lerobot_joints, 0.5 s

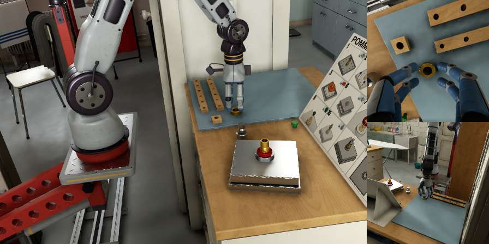R joints -17 26 121 0 34 -59, 722 131 44, -1 0 -100, 25 97 -1, 39, tips 19 -27 146, 18 27 147, -18 28 146, -18 -27 147. Torso joints 403. Base. Camera 519 -952 600, 2 87 -48, 99 -8 -11
{"j1.pos": -16.8, "j2.pos": 25.7, "j3.pos": 121.2, "j4.pos": -0.3, "j5.pos": 33.6, "j6.pos": -58.5, "grip.pos": 31, "thumb_x.pos": 18.7, "thumb_y.pos": -27.4, "thumb_z.pos": 146.3, "index_x.pos": 18.4, "index_y.pos": 27.4, "index_z.pos": 146.7, "middle_x.pos": -18.4, "middle_y.pos": 28.1, "middle_z.pos": 146.3, "ring_x.pos": -18.4, "ring_y.pos": -27.4, "ring_z.pos": 146.9, "t1.pos": 403.0, "forward.pos": 0.0, "left.pos": 0.0, "turn_left.pos": 0.0}

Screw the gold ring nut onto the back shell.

{"j1.pos": -16.7, "j2.pos": 27.7, "j3.pos": 121.6, "j4.pos": -0.3, "j5.pos": 31.1, "j6.pos": -58.5, "grip.pos": 31, "thumb_x.pos": 18.7, "thumb_y.pos": -27.7, "thumb_z.pos": 146.3, "index_x.pos": 18.4, "index_y.pos": 27.8, "index_z.pos": 145.9, "middle_x.pos": -18.4, "middle_y.pos": 28.4, "middle_z.pos": 146.3, "ring_x.pos": -18.4, "ring_y.pos": -27.9, "ring_z.pos": 147.1, "t1.pos": 402.9, "forward.pos": 0.0, "left.pos": 0.1, "turn_left.pos": 0.0}
